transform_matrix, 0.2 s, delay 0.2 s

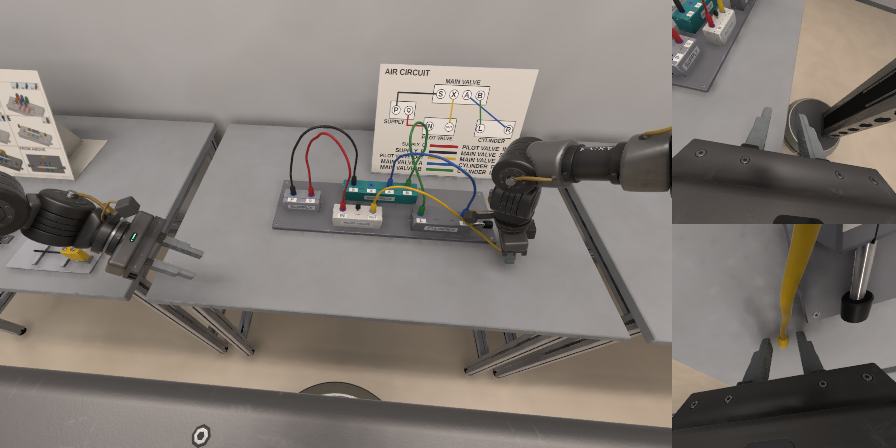R 523 -397 22, -4 -37 -93, 99 -10 0, 34. L 364 306 154, 0 -77 -64, -100 -1 0, 34. Base. Head 5 54. Camera 123 6 657, 58 5 -81, 8 -100 0
right matrix: 0.097 0.995 -0.036 0.523 0.925 -0.103 -0.366 -0.397 -0.368 0.002 -0.930 0.022; gripper: 0.034
left matrix: 0.007 -1.000 0.004 0.364 -0.636 -0.007 -0.772 0.306 0.772 0.003 -0.636 0.154; gripper: 0.034
base: 0.000 0.000 0.000
head: 0.081 0.949

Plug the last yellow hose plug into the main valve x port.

right matrix: 0.097 0.995 -0.036 0.524 0.925 -0.103 -0.365 -0.396 -0.367 0.002 -0.930 0.022; gripper: 0.000
left matrix: 0.007 -1.000 0.003 0.364 -0.636 -0.007 -0.772 0.307 0.772 0.004 -0.636 0.154
